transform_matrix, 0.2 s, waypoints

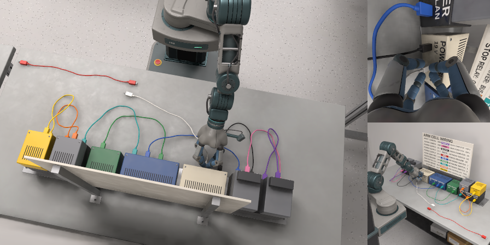R 649 202 57, 69 -4 -72, 48 -73 49, 20, tips 0 -25 155, 13 0 151, 0 14 151, -24 0 155. Base. Camera 927 152 1248, -33 -5 -94, -17 98 1
matrix: 0.542 0.476 0.693 0.649 0.685 -0.728 -0.036 0.202 0.487 0.494 -0.720 0.057; gripper: 0.020; thumb: 0.000 -0.025 0.155; index: 0.013 0.000 0.151; middle: 0.000 0.014 0.151; ring: -0.024 0.000 0.155
base: 0.000 0.000 0.000

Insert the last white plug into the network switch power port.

matrix: 0.572 0.444 0.690 0.636 0.661 -0.748 -0.067 0.200 0.486 0.494 -0.721 0.065; thumb: 0.000 -0.024 0.155; index: 0.015 0.000 0.152; middle: 0.000 0.016 0.152
